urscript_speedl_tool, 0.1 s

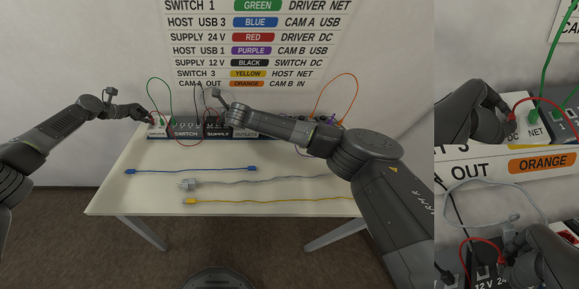R 10 391 551, -53 77 36, 54 -3 84, 0, tips 15 38 124, 19 58 126, 6 45 63, -10 43 57, -22 42 51. L -308 389 558, 65 75 7, 8 3 -100, 0, tips 16 -36 124, 16 -57 126, 7 -44 63, -10 -43 56, -22 -42 51. Base. Head 0 35. Camera 467, 0 70 71, 100 0 0

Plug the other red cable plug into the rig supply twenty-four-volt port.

speedl(in_tool([0.000, 0.000, 0.000, 0.00, 0.00, 0.00]), a=5) # right
rq_move(255) # right
set_thumb([0.000, 0.000, 0.000]) # right
set_index([0.000, 0.000, 0.000]) # right
set_middle([0.000, 0.000, 0.000]) # right
set_ring([0.000, 0.000, 0.000]) # right
set_little([0.000, 0.000, 0.000]) # right
speedl(in_tool([-0.002, -0.007, -0.002, 0.00, 0.00, 0.00]), a=5) # left
rq_move(254) # left
set_thumb([0.000, 0.000, 0.000]) # left
set_index([0.000, 0.000, 0.000]) # left
set_middle([0.000, 0.000, 0.000]) # left
set_ring([0.000, 0.000, 0.000]) # left
set_little([0.000, 0.000, 0.000]) # left
set_base([0.000, 0.000, 0.00])
set_head([0.00, 0.00])
